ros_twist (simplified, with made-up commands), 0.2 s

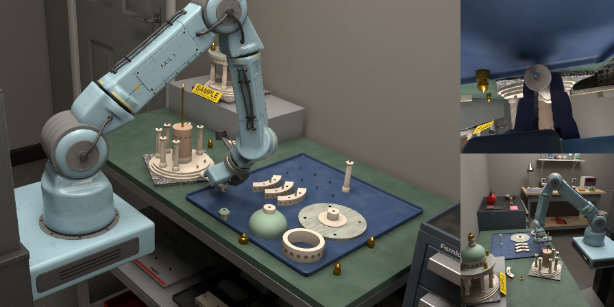R 449 -3 39, -5 61 -79, -100 -8 0, 12. Camera -429 -1001 729, 61 67 -42, 75 -66 5

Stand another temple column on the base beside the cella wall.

twist: {linear: {x: 0.013, y: 0.019, z: 0.196}, angular: {x: -0.36, y: 0.01, z: -0.38}}
gripper: {position: 0.000}
